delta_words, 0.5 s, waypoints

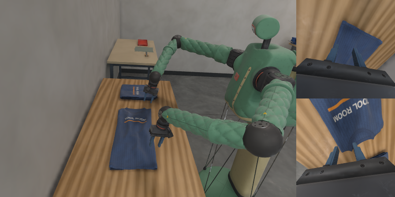R 46 769 1398, -19 98 3, -96 -20 18, 44. L 89 781 899, -22 97 -6, -94 -22 -24, 44. Base. Camera 910, 3 47 88, 100 -6 0

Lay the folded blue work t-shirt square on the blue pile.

R left 94 down 5 near 118 tipnear 3 cw 34 tipright 5 L left 27 up 4 away 122 tipaway 4 ccw 34 tipright 6
